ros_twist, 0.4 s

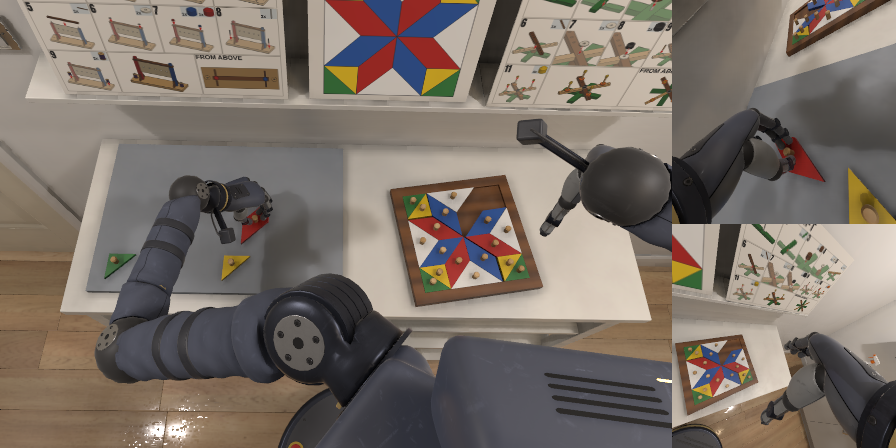R 433 86 465, 0 0 -100, 100 0 0, 96, tips 15 -12 123, 21 106 124, 4 106 125, -13 107 122, -28 104 102. L 237 570 44, 0 0 -100, -97 26 0, 16, tips 15 -31 124, 24 -63 125, 7 -62 126, -10 -40 66, -21 -39 59. Base. Camera -24 141 1057, 33 25 -91, 65 -76 3

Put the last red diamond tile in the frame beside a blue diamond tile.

right_twist: {linear: {x: 0.000, y: 0.000, z: 0.000}, angular: {x: 0.00, y: 0.00, z: 0.00}}
right_gripper: {position: 0.096}
right_thumb: {thumb_x: 0.000, thumb_y: 0.000, thumb_z: 0.000}
right_index: {index_x: 0.000, index_y: 0.000, index_z: 0.000}
right_middle: {middle_x: 0.000, middle_y: 0.000, middle_z: 0.000}
right_ring: {ring_x: 0.000, ring_y: 0.000, ring_z: 0.000}
right_little: {little_x: 0.000, little_y: 0.000, little_z: 0.000}
left_twist: {linear: {x: 0.001, y: 0.001, z: -0.013}, angular: {x: 0.00, y: 0.00, z: 0.00}}
left_gripper: {position: 0.003}
left_thumb: {thumb_x: 0.000, thumb_y: -0.012, thumb_z: 0.000}
left_index: {index_x: 0.000, index_y: 0.014, index_z: 0.000}
left_middle: {middle_x: 0.000, middle_y: 0.019, middle_z: 0.001}
left_ring: {ring_x: 0.000, ring_y: 0.000, ring_z: 0.000}
left_little: {little_x: 0.000, little_y: 0.000, little_z: 0.000}
cmd_vel: {linear: {x: 0.000, y: 0.000}, angular: {z: 0.000}}
